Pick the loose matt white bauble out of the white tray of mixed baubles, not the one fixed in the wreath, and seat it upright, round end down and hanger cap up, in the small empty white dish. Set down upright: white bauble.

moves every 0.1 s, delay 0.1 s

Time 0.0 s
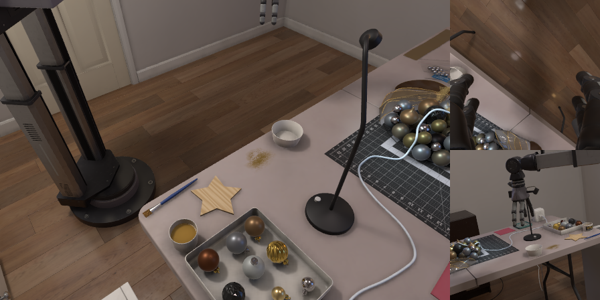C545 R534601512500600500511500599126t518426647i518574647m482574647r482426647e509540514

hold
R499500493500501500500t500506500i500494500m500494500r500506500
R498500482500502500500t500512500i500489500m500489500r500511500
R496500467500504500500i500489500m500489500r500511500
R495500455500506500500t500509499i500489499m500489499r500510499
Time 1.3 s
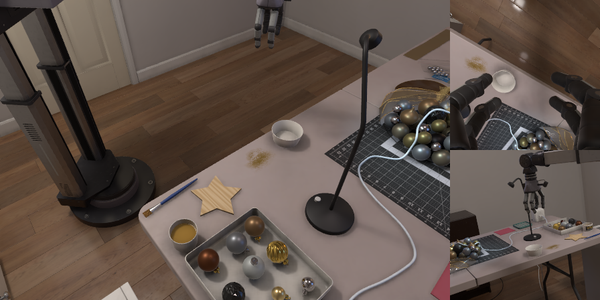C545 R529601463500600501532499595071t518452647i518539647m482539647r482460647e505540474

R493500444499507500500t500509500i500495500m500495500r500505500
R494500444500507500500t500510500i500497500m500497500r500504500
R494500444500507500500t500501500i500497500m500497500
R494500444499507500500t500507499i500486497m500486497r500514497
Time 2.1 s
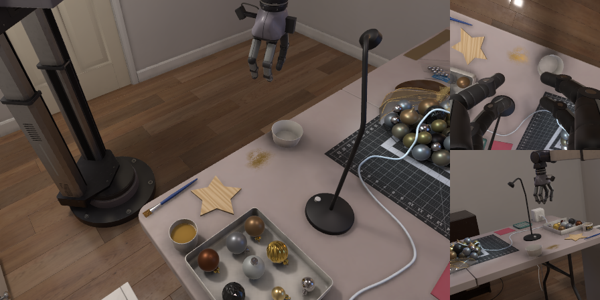C545 R524601418500600501551499586046t518468647i518529647m482529647r482471647e503540433

R494500446499507501500
R494500445499507501500
R494500445499507500500
R494500445500507500500
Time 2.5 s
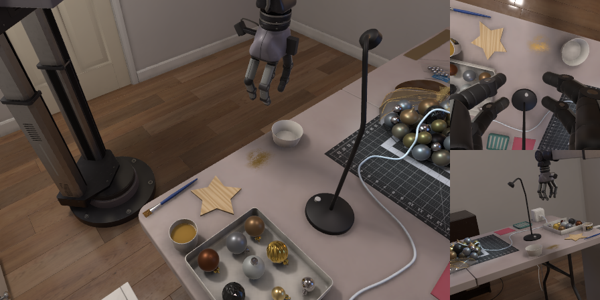C545 R522601395500600500559500581046t518469646i518530647m482530647r482470647e502540412

R493500445500507500500
R494500445500507500500
R494500445499508500500
R494500444499508500500
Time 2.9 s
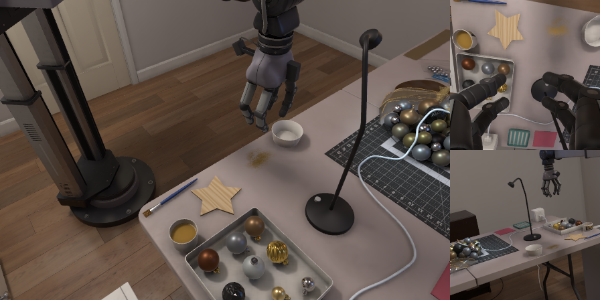C545 R519601372500600501567500574046t518469646i518531647m482531647r482470647e501540392

R494500445500507500500
R494500445500507500500
R494500445500507500500
R493500446499507500500
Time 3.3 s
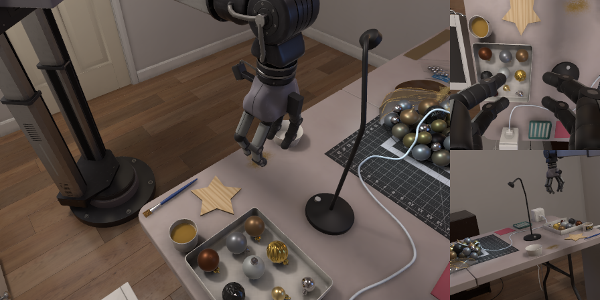C545 R517601350500600501575500567046t518469646i518531647m482531647r482470647e500540370

R494500450499506500500
R495500458499505500500
R497500469500504500500
R498500478500503500500
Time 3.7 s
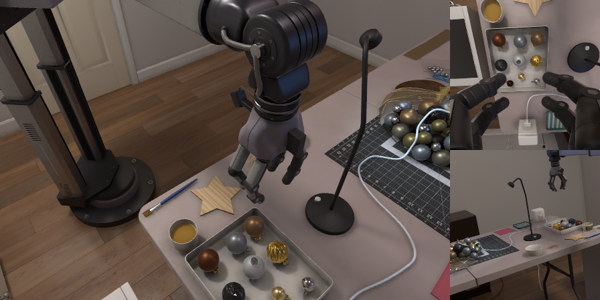C545 R515601330500600500580500560046t518469646i518531647m482531647r482470647e499540351

R499500487500502500500
hold
hold
hold
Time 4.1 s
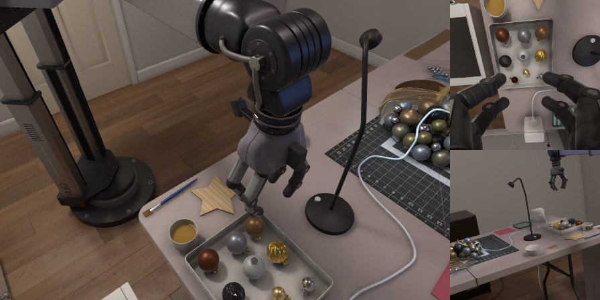C545 R514601326500600500581500558046t518469646i518531647m482531647r482470647e499540345

R500502500
R500506500e500505500
R500511500e500511500
R500517500e500517500
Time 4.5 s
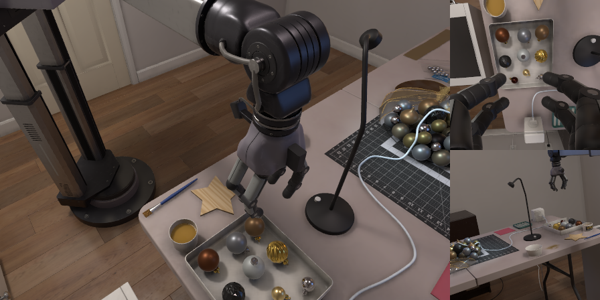C545 R514603326500600500581500558046t518469646i518531647m482531647r482470647e499541345

R500522500e500521500
R500527500e500523500
R500531500e500524500
R500529500e500523500
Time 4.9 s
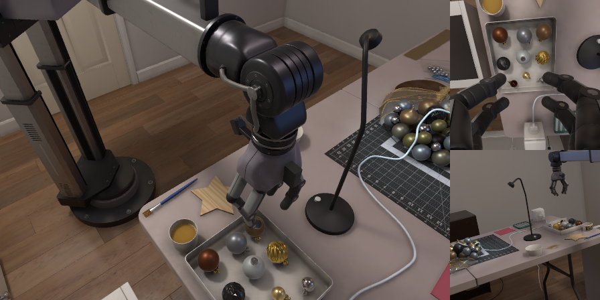C545 R514612326500600500581500558046t518469646i518531647m482531647r482470647e498549345

R500530500e500523500
R500529500e500523500
R500531500e500523500
R500531500e500524500
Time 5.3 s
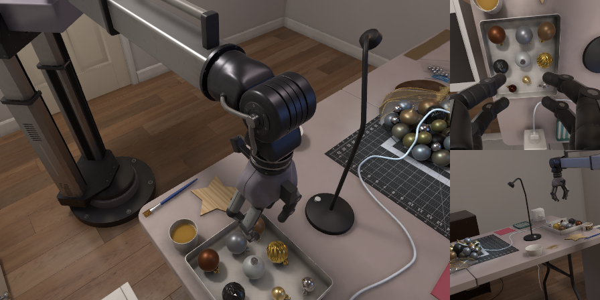C545 R514621326500600500581500558046t518469646i518531647m482531647r482470647e498559345

R500530500e500524500
R500530500e500524500
R500530500e500523500
R500530500e500523500
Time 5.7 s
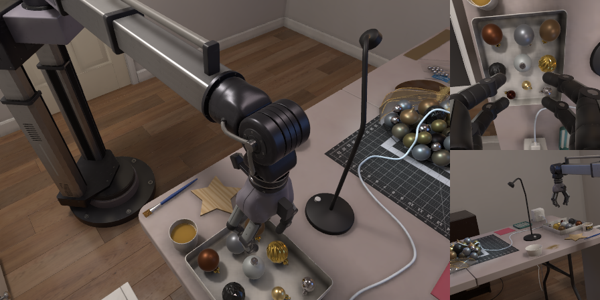C545 R514632326500600500581500558046t518469646i518531647m482531647r482470647e498569345

R500531500e500523500
R500530500e500523500
R500530500e500524500
R500530500e500523500
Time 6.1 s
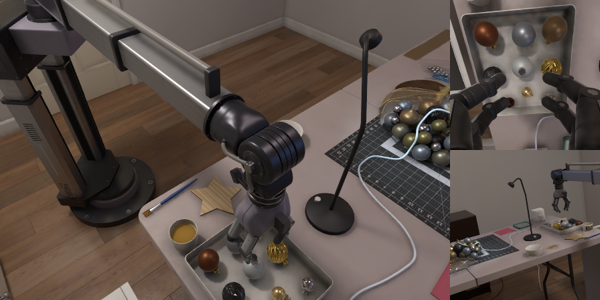C545 R514641326500600500581500558046t518469646i518531647m482531647r482470647e498579345

R500529500e500523500
R500525500e500524500
R500519500e500519500
R500510500e500510500
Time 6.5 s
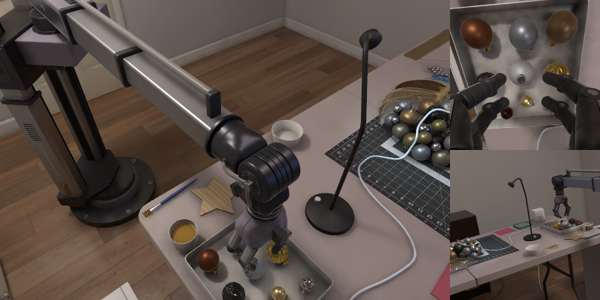C545 R514651326500600500581500558046t518469646i518531647m482531647r482470647e498589345

hold
hold
R498500498
R496500497
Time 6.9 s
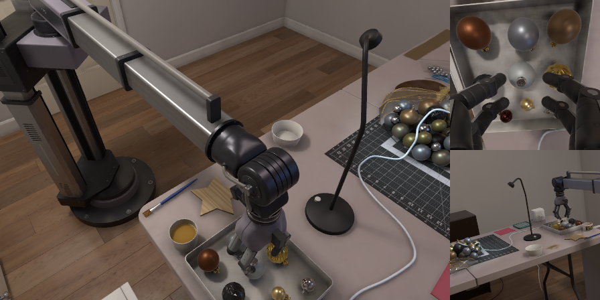C545 R514653326500600500581500558046t518469646i518531647m482531647r482470647e498591345

R496500497
hold
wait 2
R500502500
R500509500e500509501
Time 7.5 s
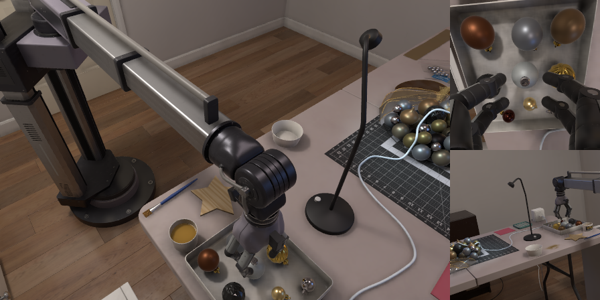C545 R513653325500600500581500558046t518469646i518531647m482531647r482470647e497591344

R500518500e500517501
R500525500e500523501
R500526500e500524501
R500522500e500523500
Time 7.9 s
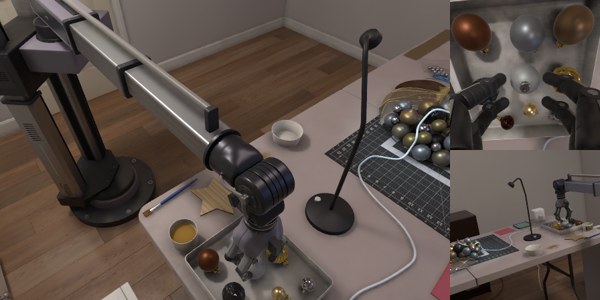C545 R513659325500600500581500558046t518469646i518531647m482531647r482470647e497597344

R500515500e500515500
hold
hold
hold
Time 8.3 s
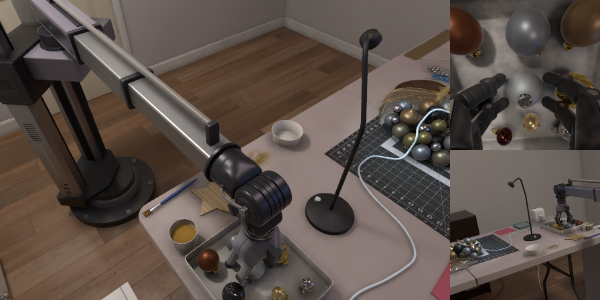C545 R513665325500600500581500558046t518469646i518531647m482531647r482470647e497604344

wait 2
Rt500505500i500495500m500495500r500505500
hold
Rt500505500i500495500m500495500r500505500
Rt500502500i500497499m500497499r500503499
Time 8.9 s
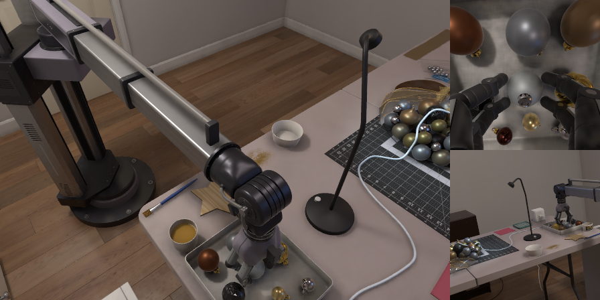C545 R513665325500600500581500558039t518473646i518528647m482528647r482473647e497604344

Rt500505499i500492498m500492498r500508498
Ri500492498r500508498
Rt500505498i500492498m500493498r500508498
Rt500505499
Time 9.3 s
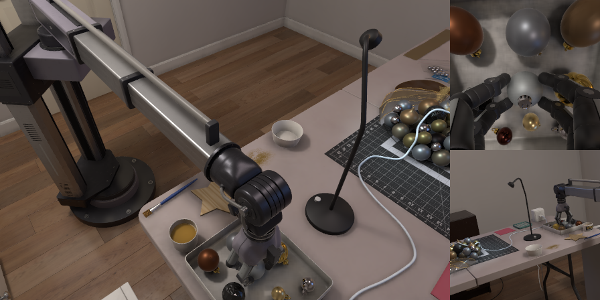C545 R513665325500600500581500558034t518475646i518525646m482524646r482476646e497604344

hold
Rm500494499
hold
R500498500
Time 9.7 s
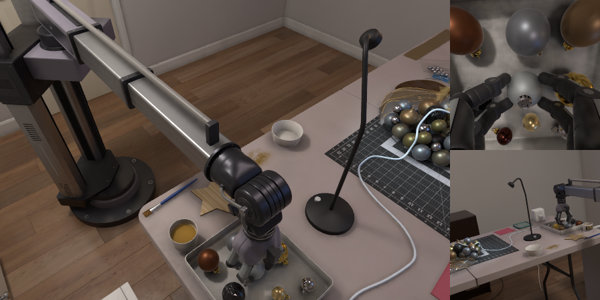C545 R513665325500600500581500558033t519475646i518525646m482524646r482476646e497604344

R500492500e500492500
R500483500e500484500
R500475500e500478500
R500471500e500476500
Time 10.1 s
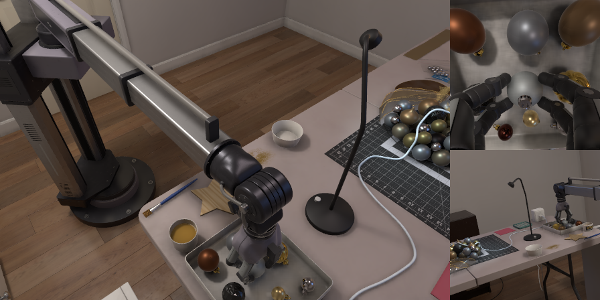C545 R513662325500600500581500558033t519475646i518525646m482524646r482476646e497601344

R500470500e500476500
R500470500e500476500
R500474500e500476500
R500483500e500483500
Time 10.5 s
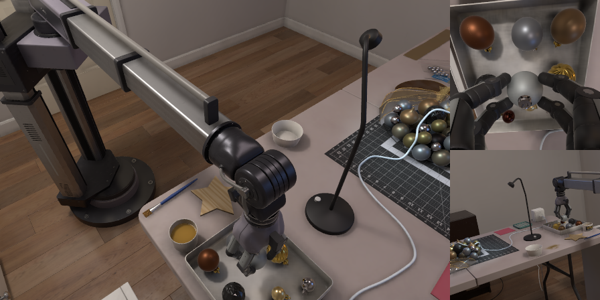C545 R513652325500600500581500558033t519475646i518525646m482524646r482476646e497590344

hold
hold
hold
hold
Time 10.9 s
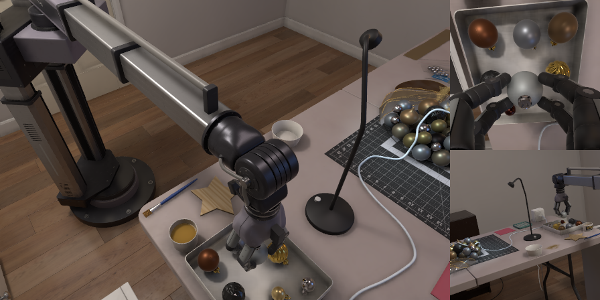C545 R513648325500600500581500558033t519475646i518525646m482524646r482476646e497586344

R500500502
R503500510
R507500522
R512500536
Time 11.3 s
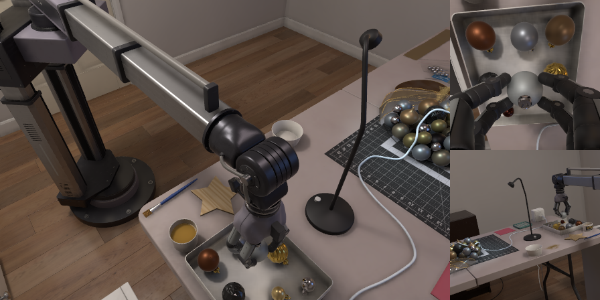C545 R514648328500600500581500558033t519475646i518525646m482524646r482476646e498586346

R515500547
R516500551
R516500552
R516500552
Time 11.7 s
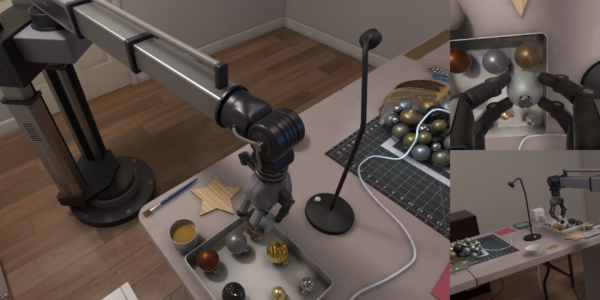C545 R520648346500600500581500558033t519475646i518525646m482524646r482476646e502586362

R516500552
R517500552
R517500553
R517500553
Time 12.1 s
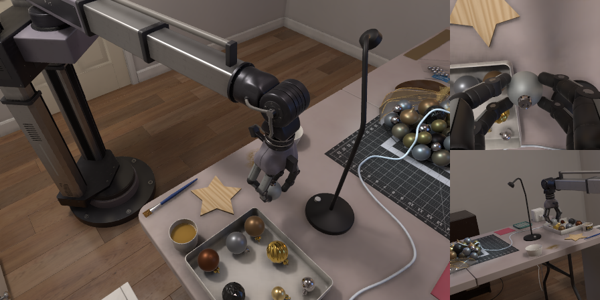C545 R526648368500600500581500558033t519475646i518525646m482524646r482476646e507586382

R516500553
R516500551
R517500552
R516500551
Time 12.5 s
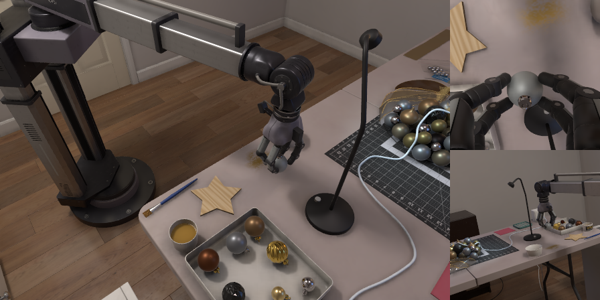C545 R533648389500600500581500558033t519475646i518525646m482524646r482476646e512586402

R516500552
R516500551
R517500552
R517500552
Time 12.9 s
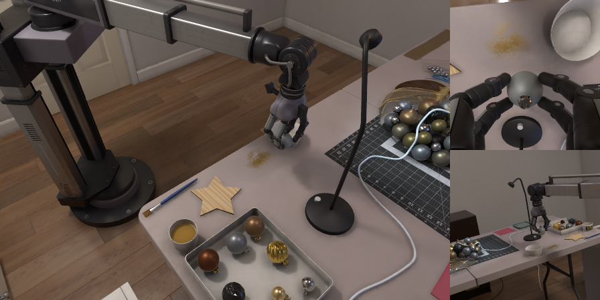C545 R539648410500600500581500558033t519475646i518525646m482524646r482476646e517586421

R516500551
R514500545
R511500536
R508500525
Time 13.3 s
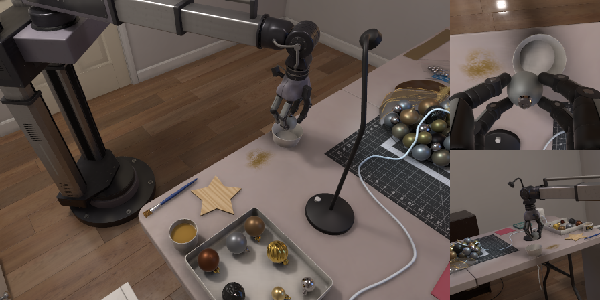C545 R545648430500600500581500558033t519475646i518525646m482524646r482476646e522586439

R505500517
R503500509
hold
hold
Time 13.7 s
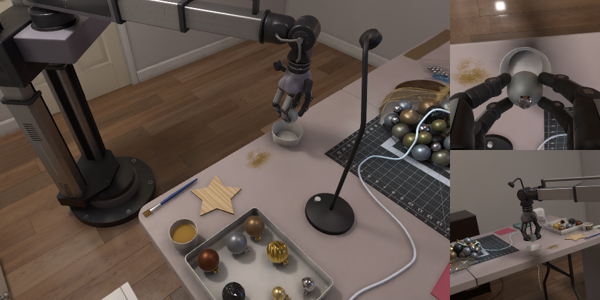C545 R547648436500600500581500558033t519475646i518525646m482524646r482476646e524586447

hold
hold
R500500500
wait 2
R500502501
R500508501e500508501
R500517500e500516500
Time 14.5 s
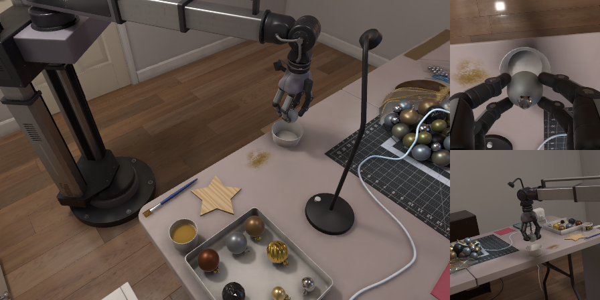C545 R547648436500600500581500558033t519475646i518525646m482524646r482476646e524586447

R500525499e500522500
R500529500e500524500
R500530500e500524500
R500528500e500523500
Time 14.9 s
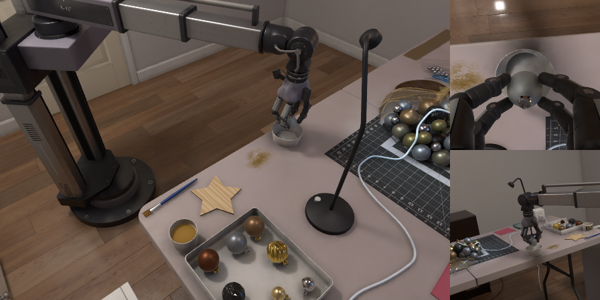C545 R547656436500600500581500558033t519475646i518525646m482524646r482476646e524594447

R500522500e500522500
R500513500e500513500
hold
hold
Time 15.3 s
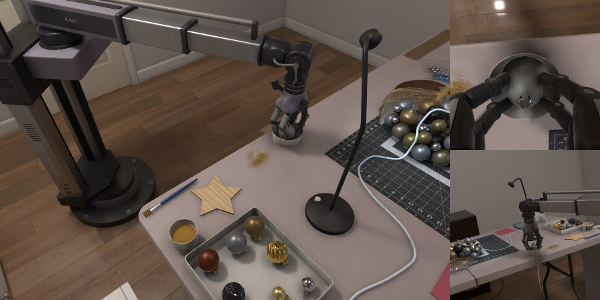C545 R547664436500600500581500558033t519475646i518525646m482524646r482476646e524603447

R500499500
hold
R500499500
hold
hold
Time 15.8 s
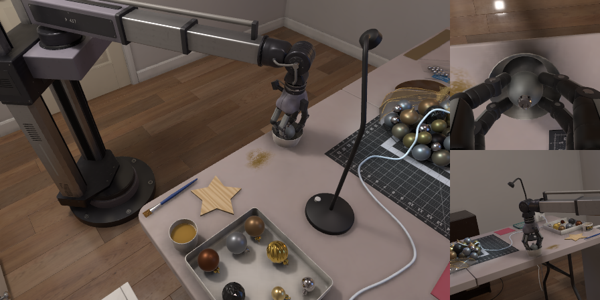C545 R547664436500600500581500558033t519475646i518525646m482524646r482476646e524603447

hold
Rt500504499i500495499m500495499r500505499
Rt500501500i500498500m500498500r500502500
Rt500499500i500501500m500501500r500499500
Rt500498500i500501500m500501500r500499500
Rt500498500i500502500m500502500r500498500
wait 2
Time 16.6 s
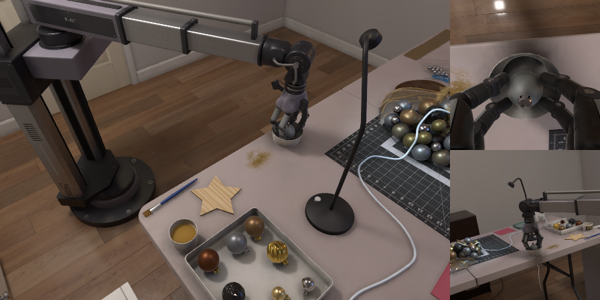C545 R547664436500600500581500558037t519473647i518526647m482526647r482474647e524603447

Rm500501500
Rm500501500
Rr500499500
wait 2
R500496500e500496500
R500489500e500489500
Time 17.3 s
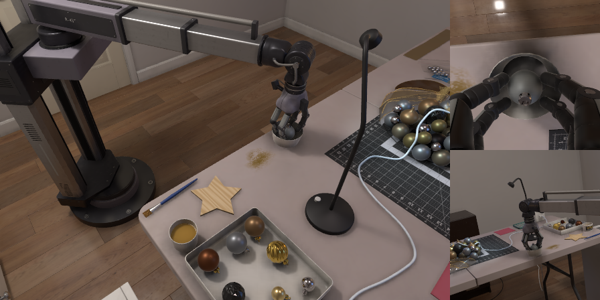C545 R547664436500600500581500558038t519473647i518527647m482527647r482473647e524603447

R500481500e500482500
R500474500e500477500
R500470500e500476500
R500469500e500476500
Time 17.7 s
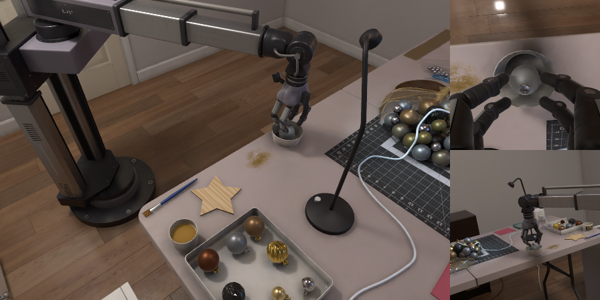C545 R547656436500600500581500558038t519473647i518527647m482527647r482472647e524596447

R500470500e500476500
R500471500e500477500
R500470500e500476500
R500470500e500476500
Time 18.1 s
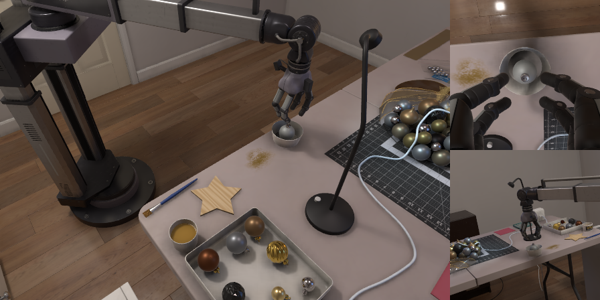C545 R547646436500600500581500558038t519473647i518527647m482527647r482472647e524586447

R500472500e500476500
R500478500e500478500
R500486500e500486500
hold
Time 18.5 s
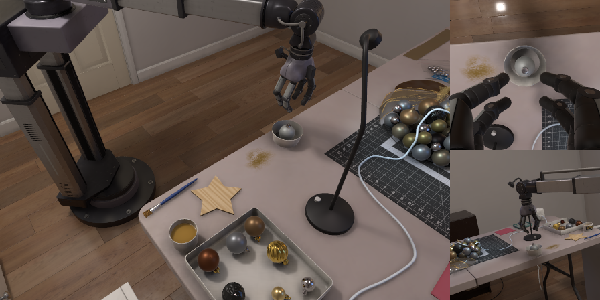C545 R547637436500600500581500558038t519473647i518527647m482527647r482472647e524576447

hold
hold
hold
hold
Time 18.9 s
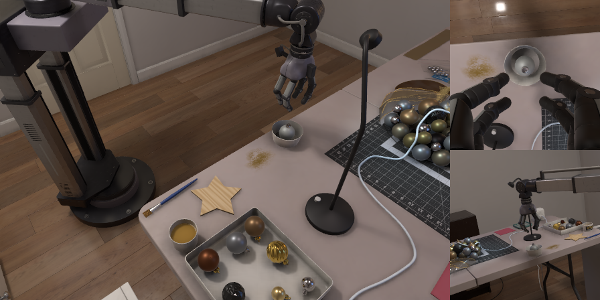C545 R547637436500600500581500558038t519473647i518527647m482527647r482472647e524575447

hold
hold
hold
hold
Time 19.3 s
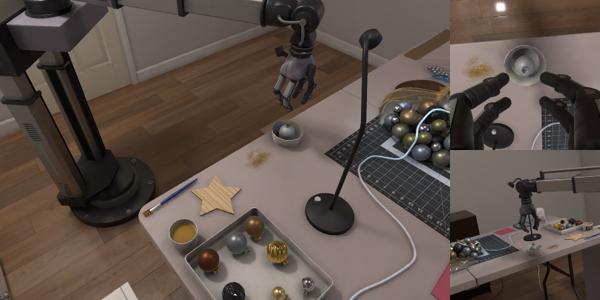C545 R547637436500600500581500558038t519473647i518527647m482527647r482472647e524575447

hold
